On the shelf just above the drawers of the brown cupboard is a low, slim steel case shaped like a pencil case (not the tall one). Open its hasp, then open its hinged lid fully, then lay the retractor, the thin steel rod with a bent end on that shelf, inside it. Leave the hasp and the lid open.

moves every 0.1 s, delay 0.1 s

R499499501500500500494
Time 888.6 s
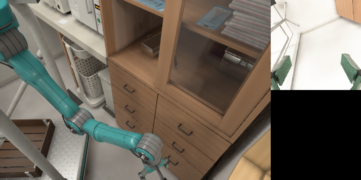C551 R520720307516599495589488545096

R499499510500498499500
R498498525501495497485
R497499538502493495500
R496500546502491494487
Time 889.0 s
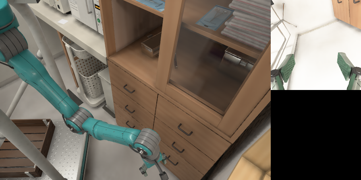C551 R520720317520598497585484550081

R496499550502490493500
R497497549502490493490
R498495549502489493500
R497493550502489494490
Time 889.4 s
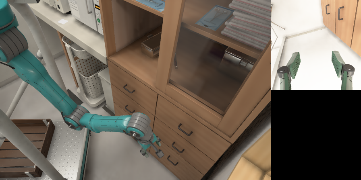C551 R519720339531595503574474563064

R495492551502489494500
R493492551502489494490
R492493550502489494500
R492493550502488494490
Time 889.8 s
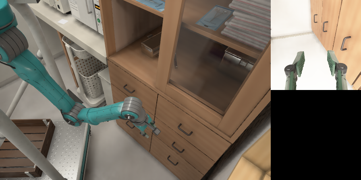C551 R517717359537592509562468572046

R493492550502488494500
R493491549502489495491
R492489549502488495500
R491487550501488495491
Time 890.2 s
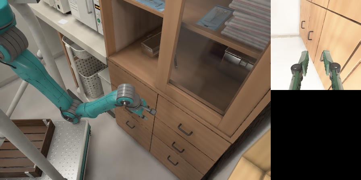C551 R513713383543588519543461582030

R491487549501488495500
R492486547501488495490
R491486546501488495500
R489485547501489495494
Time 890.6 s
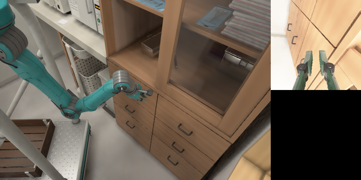C551 R510708402545585526527459587012

R490483547501489494500
R493482546501488494494
R494482547500488495500
R494483548500489495500
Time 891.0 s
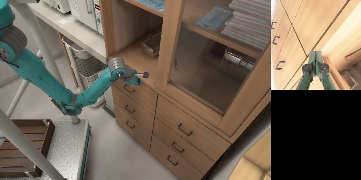C551 R507700426547581535505458590000

R495483548501489495500
R496483547501489496500
R498484548501489496500
R499485549501490496500
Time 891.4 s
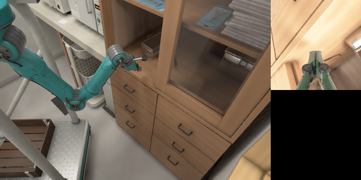C551 R505693448546578543487458590000

R500484549501491496500
R501483548502491496500
R502483548502491496500
R504482548502491497500
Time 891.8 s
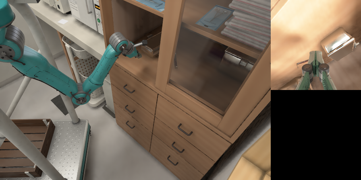C551 R506687470544574550472458586000

R505482549502492497500
R506483550503493497500
R506485549503493497500
R505488546503494497500
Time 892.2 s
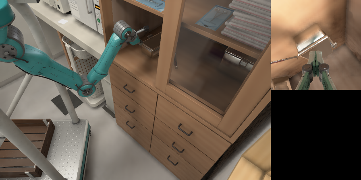C551 R509680492540571558461457581000

R506492543503496498500
R509497540502497498500
R511501533502498499500
R512504524
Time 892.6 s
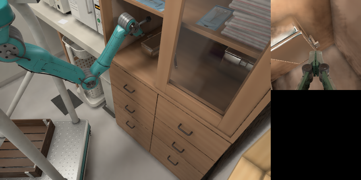C551 R513679509539569561456456578000

R508505513
R503502504
hold
hold
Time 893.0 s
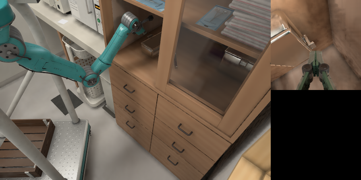C551 R516680514539568562456455577000

hold
hold
R499497498
hold
hold
R499498499
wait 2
R507503507499501500500
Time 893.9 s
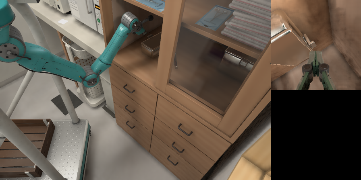C551 R516680514539568562456455577000

R515508515498503501500
R518511519497504502500
R518512520498504501500
R513512515498503501500
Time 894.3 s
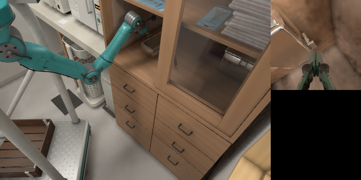C551 R523684521540571558460456581000

R505511509
R500507506
R497505504
R495502503
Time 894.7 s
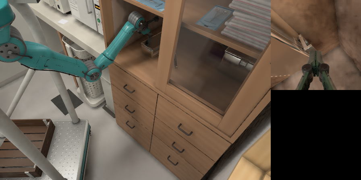C551 R525689525540572556462457582000

R495501503
R495502503
R494502504
R493504506
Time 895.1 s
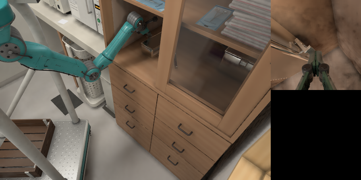C551 R523690527540572557462457582000

R493507506
R493509505
R494510503
R496510501
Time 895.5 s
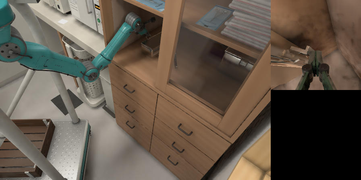C551 R521694530540572557462457582000

R497511500
R497510499
R498507499501501500500
R497498499504507503500
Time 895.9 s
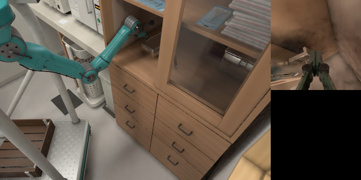C551 R520698530540572556462457582000

R496491499507512507514
R496489497508514508507
R498490495509514508512
R499490494509514508500
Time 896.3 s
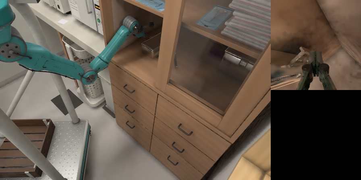C551 R519696529544570556482445582000

R499491494509514508521
R500491494509514508500
R501492494508514508523
R501493494508514508500
